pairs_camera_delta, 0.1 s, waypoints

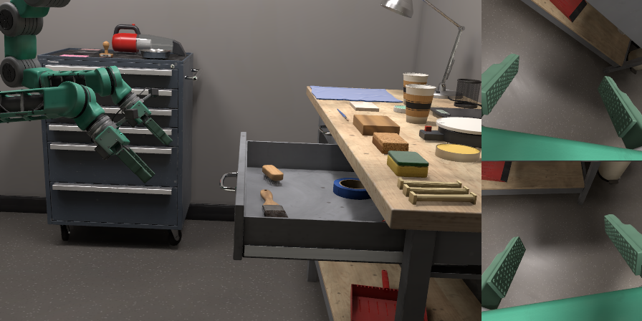R -225 35 1305, 69 72 8, 9 3 -100, 104. L -230 -63 1666, 67 71 19, 22 5 -97, 104. Base. Camera 484, 4 -96 -27

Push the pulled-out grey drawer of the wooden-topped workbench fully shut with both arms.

R: position x=-4 y=+10 z=+10 rotation rx=-0.5 ry=+2.0 rz=-2.8 | L: position x=-2 y=+7 z=+3 rotation rx=+2.5 ry=+3.1 rz=-3.2
